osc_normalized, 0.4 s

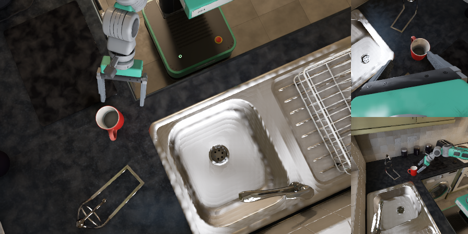R 456 -472 145, 47 -35 -81, -49 -87 9, 110. Camera 666 -381 1018, -10 4 -99, 40 91 0

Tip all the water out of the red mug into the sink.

[-0.108, -0.201, -0.203, -0.050, -0.285, -0.181, -1.00]
